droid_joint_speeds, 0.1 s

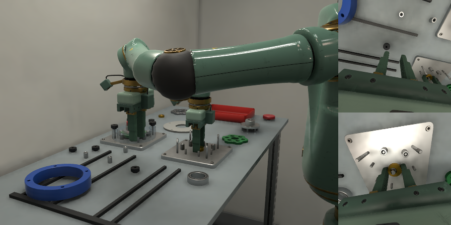R joints 89 4 -95 87 -133 101 -133, 450 48 846, 0 0 -100, 9 -100 0, 32. L joints 91 40 -81 88 120 -114 86, 555 225 916, 0 0 -100, 0 -100 0, 28. Torso joints 274. Base. Camera 64 981 1195, 45 -86 -24, -89 -46 0

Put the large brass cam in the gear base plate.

[-0.01, 0.00, 0.00, 0.00, 0.00, -0.01, 0.00, 0.59, 0.00, 0.00, 0.00, 0.00, 0.00, 0.00, 0.00, 0.75, 0.000, 0.000, 0.000, 0.00]
